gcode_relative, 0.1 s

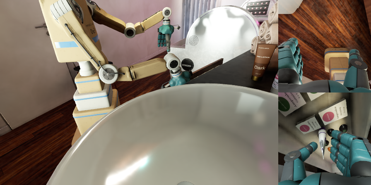R 647 -314 603, 39 9 -92, -11 99 5, 43, tips 0 -37 180, 43 32 184, 14 32 184, -14 32 184, -43 32 184. L 652 242 776, -5 0 -100, 0 -100 0, 156, tips 0 97 180, 43 -93 183, 14 -93 183, -14 -93 183, -43 -93 183. Camera 338 -1090 1125, 2 86 -50, 99 -9 -11

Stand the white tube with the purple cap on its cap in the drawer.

T1 G91 G1 X-2.2 Y4.5 Z18.0 A0.0 B0.0 C0.0 S40.9
